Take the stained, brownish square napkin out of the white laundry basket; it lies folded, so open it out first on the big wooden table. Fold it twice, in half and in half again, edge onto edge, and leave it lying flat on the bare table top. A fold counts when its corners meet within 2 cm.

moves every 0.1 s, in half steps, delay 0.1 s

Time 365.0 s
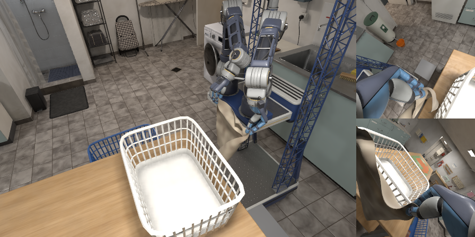C539 R533652464492600495412491453000t512531606i514541605m502539606r489538602e561576556 L558652410447581476418444491000t512470605i518458605m503460606r490462603e592576493

hold
hold
hold
hold
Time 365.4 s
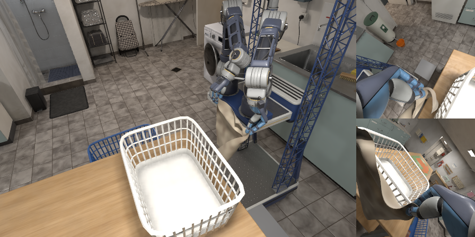C539 R533652464492600495412491453000t512531606i514541605m502539606r489538602e561576556 L558652410447581476418444491000t512470605i518458605m503460606r490462603e592576493

hold
hold
hold
hold
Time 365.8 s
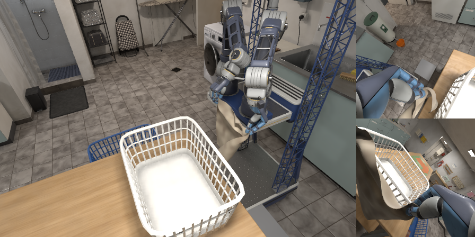C539 R533652464492600495412491453000t512531606i514541605m502539606r489538602e561576556 L558652410447581476418444491000t512470605i518458605m503460606r490462603e592576493

hold
hold
hold
hold
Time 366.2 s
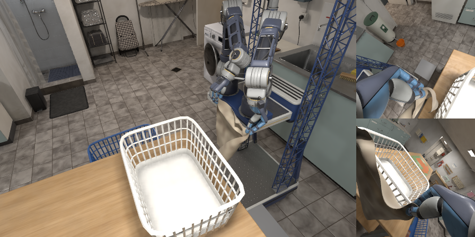C539 R533652464492600495412491453000t512531606i514541605m502539606r489538602e561576556 L558652410447581476418444491000t512470605i518458605m503460606r490462603e592576493

hold
hold
hold
hold
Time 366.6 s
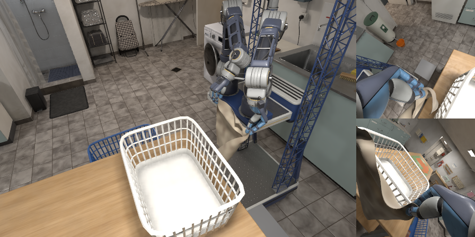C539 R533652464492600495412491453000t512531606i514541605m502539606r489538602e561576556 L558652410447581476418444491000t512470605i518458605m503460606r490462603e592576493

hold
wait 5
Lt501489497i499505498m500503498r500498500
Lt501497499i500496501m500494500r499490501
Lt501509499i500485501m500483500r499482501
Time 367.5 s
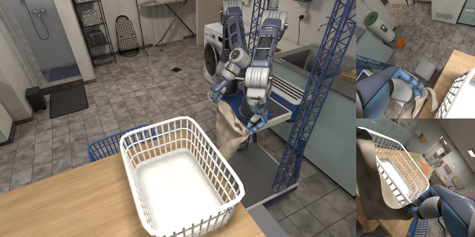C539 R533652464492600495412491453000t512531606i514541605m502539606r489538602e561576556 L558652410447581476418444491000t512470605i518458605m503460606r490461603e592576493

Lt501514499i500479500m500481500r500478500
Lt500515500i500482500m500487499
Li500489499m500490500r501490499
Lm500494500
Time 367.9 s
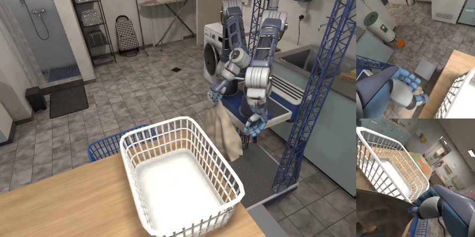C539 R533652464492600495412491453000t512531606i514541605m502539606r489538602e561576556 L558652410447581476418444491029t513482604i518439606m503442605r489439603e592576493

Li500499499
hold
hold
hold
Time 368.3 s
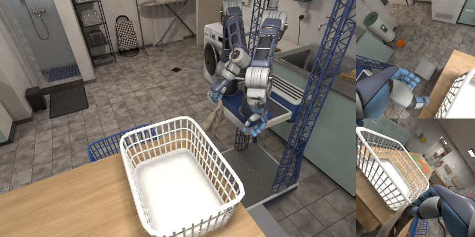C539 R533652464492600496412491453000t512531606i514541605m502539606r489538602e561576556 L558652410447581476418444491035t513485604i518437605m503437605r490436602e592576493

hold
hold
hold
L503496501499502498500
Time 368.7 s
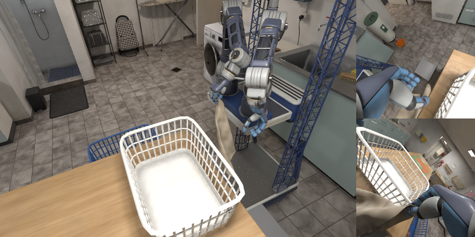C539 R533652464492600495412491453000t512531606i514541605m502539606r489538602e561576556 L558652410447581476418444491036t513485604i518437605m503437605r490436602e592576493

L505490497495514491500
L509480492490526483500
L511474487484540474500
L510472482483550468500
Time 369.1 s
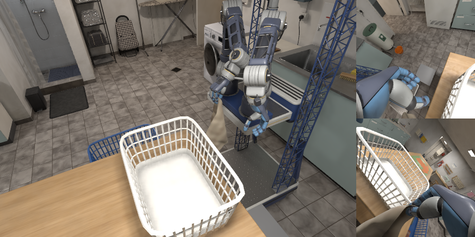C539 R533652464492600495412491454000t512531606i514541605m502539606r489538602e561576556 L559650409450584478414449502036t513485604i518437605m503437605r490436602e592576494

L507478481484554465500
L506484482485556464500
L504490484490554464500
L503492482492554463500
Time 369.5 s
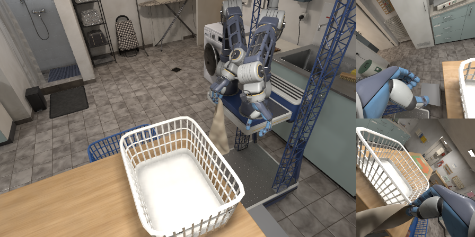C539 R533652464492600495412491453000t512531606i514541605m502539606r489538602e561576556 L561645404468593485414477546036t513485604i518437605m503437605r490436602e591575495

L499494479493554462500
L496494481493554462500
L494496483494556466500
L493496485493558469500
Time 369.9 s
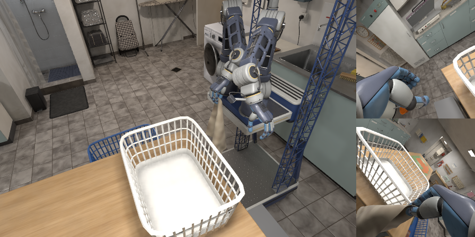C539 R533652464492600495412491453000t512531606i514541605m502539606r489538602e561576556 L561645400490599490437502577036t513485604i518437605m503437605r490436602e590575494

L494496490493560474500
L491496494494562478500
L489500497495562484500
L486500499495562489500
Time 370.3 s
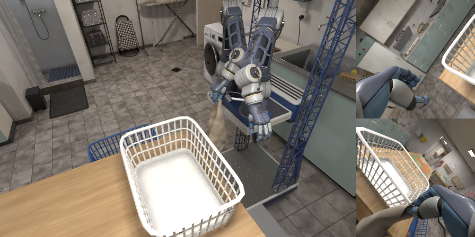C539 R533652464492600496412491453000t512531606i514541605m502539606r489538602e561576556 L559645397504599487479514597036t513485604i518437605m503437605r490436602e590575497

L486500504497556495500
L485502507498550497500
L486502508498544497500
L488504507499540498500
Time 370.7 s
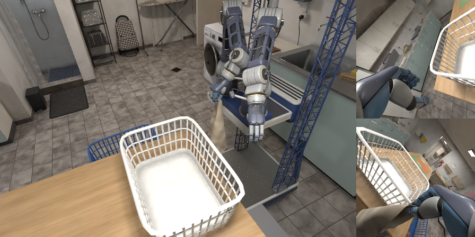C539 R533652464492600496412491453000t512531606i514541605m502539606r489538602e561576556 L556645398502599484515516598036t513485604i518437605m503437605r490436602e591575501

L488504507500536500500
L488504507500534500500
L486504511500536500500
L484504512500538500500
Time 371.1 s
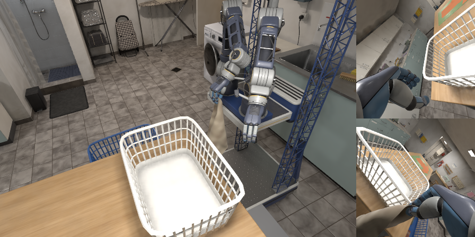C539 R533652464492600495412491453000t512531606i514541605m502539606r489538602e561576556 L552646399498599483543516589036t513485604i518437605m503437605r490436602e591575501

L482504513501538502500
L479504515502542503500
L474506518502550503500
L470508520502556503500e517504462
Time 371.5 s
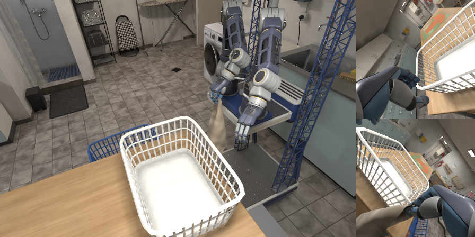C539 R533652464492600495412491453000t512531606i514541605m502539606r489538602e561576556 L548648402492599486567516572036t513485604i518437605m503437605r490436602e592575498

L472508519503550505500e518506461
L482506516503540505500
L483506515502530503500
L490502511501520502500
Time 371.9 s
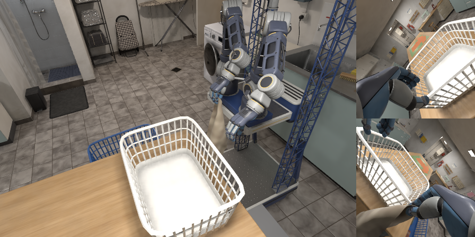C539 R533652464492600496412491453000t512531606i514541605m502539606r489538602e561576556 L542650406485599492587517546036t513485604i518437605m503437605r490436602e595576491

hold
L499498503
hold
hold
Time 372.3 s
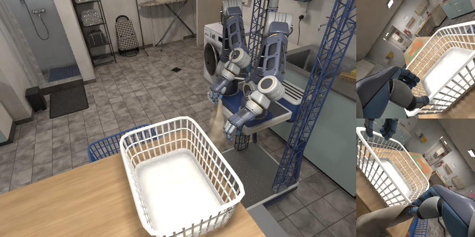C539 R533652464492600495412491453000t512531606i514541605m502539606r489538602e561575556 L540650407485599493590517541036t513485604i518437605m503437605r490436602e596577488

hold
hold
hold
hold
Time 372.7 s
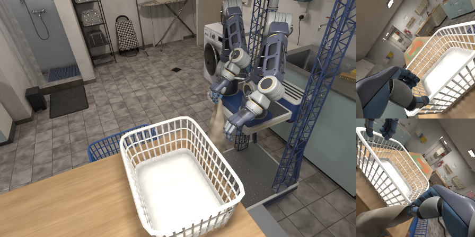C539 R533652464492600495412491453000t512531606i514541605m502539606r489538602e561575556 L540650406485599493590517541036t513485604i518437605m503437605r490436602e596577488

hold
hold
hold
hold
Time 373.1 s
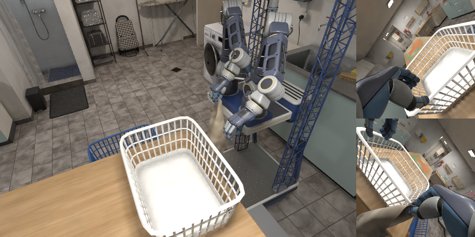C539 R533652464492600495412491453000t512531606i514541605m502539606r489538602e561575556 L540650406485599493590517541036t513485604i518437605m503437605r490436602e596577488

hold
hold
hold
hold
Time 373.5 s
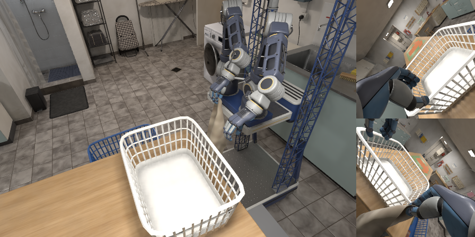C539 R533652464492600495412491453000t512531606i514541605m502539606r489538602e561575556 L540650406485599493590517541036t513485604i518437605m503437605r490436602e596577488

hold
hold
hold
hold
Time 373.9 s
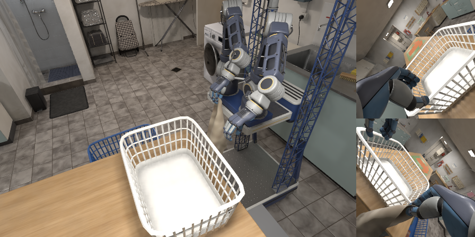C539 R533652464492600495412491453000t512531606i514541605m502539606r489538602e561575556 L540650406485599493590517541036t513485604i518437605m503437605r490436602e596577488

hold
hold
hold
hold
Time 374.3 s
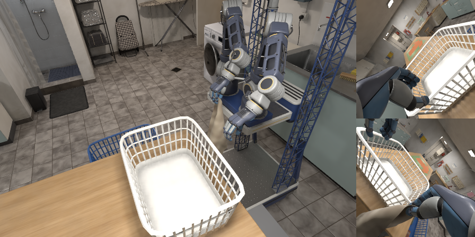C539 R533652464492600495412491453000t512531606i514541605m502539606r489538602e561575556 L540650406485599493590517541036t513485604i518437605m503437605r490436602e596577488

hold
hold
hold
R504514502508502505500 L494498509499502503500
R503532505516506507500 L483498515
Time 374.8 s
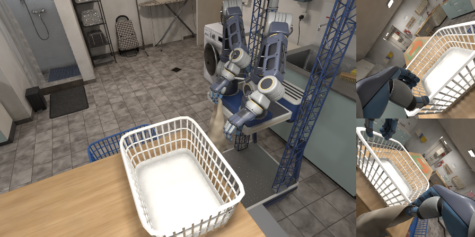C539 R533652464492600496412491454000t512531606i514541605m502539606r489538602e561575556 L540650407484599493590517541036t513485604i518437605m503437605r490436602e596577488

R504546507522508510500 L475498520498502504500
R503556510527510514500 L471498525497502507500
R503562510530512515500 L467498527497502507500
R503564510532512514500 L467500527497502507500
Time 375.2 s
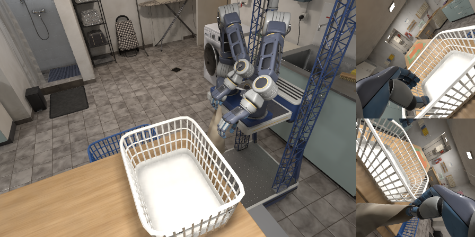C539 R533663466484598515410492458000t512531606i514541605m502539606r489538602e556578545 L534650411481598492590521539036t513485604i518437605m503437605r490436602e594576490

R505564509532512514500 L467498527497502507500
R503562510530512515500 L469498526497502507500
R502554508525510511500 L473498521499502505500
R504542507520508509500 L478498518
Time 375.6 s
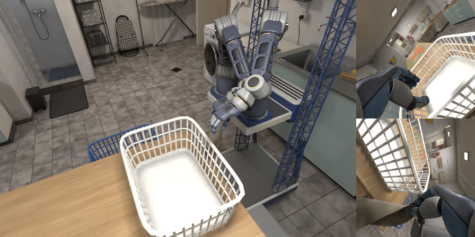C539 R534677469477590538407491464000t512531606i514541605m502539606r489538602e550587528 L527650416476597490589526537036t513485604i518437605m503437605r490436602e593576493

R503530505514506508500 L485498514499502503500
R503520505510504505500 L490498511
R502510503
L500498504498500501500
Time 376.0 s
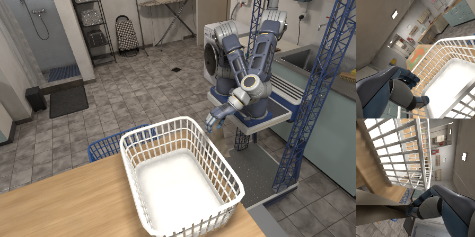C539 R534683470475584547406491467000t512531606i514541605m502539606r489538602e549593518 L523650418475596490589527536036t513485604i518437605m503437605r490436602e592575494

R501498502
hold
hold
hold
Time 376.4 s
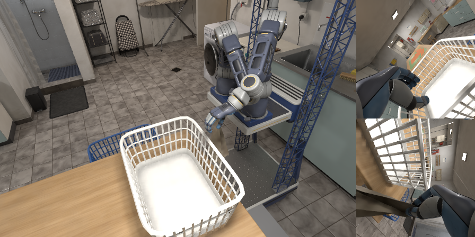C539 R534683470475584547406491467000t512531606i514541605m502539606r489538602e549593518 L523650418474596489589528536036t513485604i518437605m503437605r490436602e592575494

hold
hold
hold
hold
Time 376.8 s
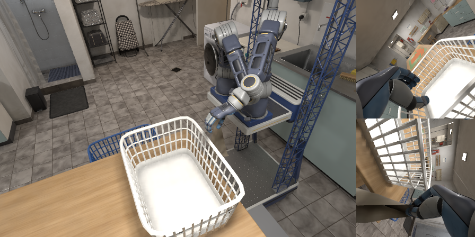C539 R534683470475585547406491467000t512531606i514541605m502539606r489538602e549593518 L523650418474596489589528536036t513485604i518437605m503437605r490436602e592575494

hold
hold
hold
hold
